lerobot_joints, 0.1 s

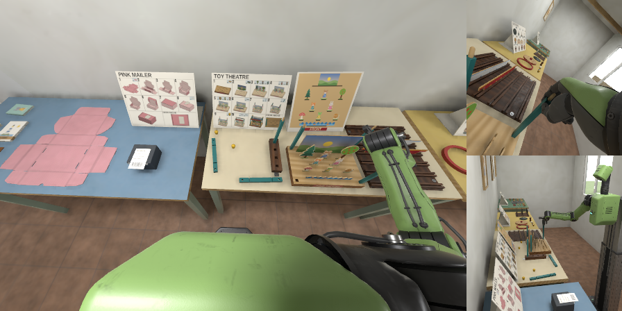R joints 5 51 97 -104 88, 405 -577 1003, -3 -23 -97, -7 -97 23, 14, tips 20 62 114, 23 84 126, 4 98 125, -9 33 67. Torso joints 807. Base. Camera 117 2 1546, 51 2 -86, 3 -100 0
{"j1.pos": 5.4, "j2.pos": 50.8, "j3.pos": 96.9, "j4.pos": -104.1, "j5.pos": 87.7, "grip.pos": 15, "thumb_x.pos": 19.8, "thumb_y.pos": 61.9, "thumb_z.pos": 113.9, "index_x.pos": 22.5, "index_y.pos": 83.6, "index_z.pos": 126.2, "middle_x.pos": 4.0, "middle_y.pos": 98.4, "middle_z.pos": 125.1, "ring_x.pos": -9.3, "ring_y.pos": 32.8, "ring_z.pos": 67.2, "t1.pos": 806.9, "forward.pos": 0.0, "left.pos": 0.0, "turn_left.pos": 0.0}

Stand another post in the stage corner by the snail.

{"j1.pos": 5.6, "j2.pos": 50.9, "j3.pos": 97.1, "j4.pos": -104.5, "j5.pos": 87.5, "grip.pos": 0, "thumb_x.pos": 22.3, "thumb_y.pos": 74.6, "thumb_z.pos": 103.7, "index_x.pos": 21.5, "index_y.pos": 71.3, "index_z.pos": 125.6, "middle_x.pos": 4.1, "middle_y.pos": 99.0, "middle_z.pos": 125.5, "ring_x.pos": -9.2, "ring_y.pos": 32.9, "ring_z.pos": 67.2, "t1.pos": 792.1, "forward.pos": 0.0, "left.pos": 0.0, "turn_left.pos": 0.0}
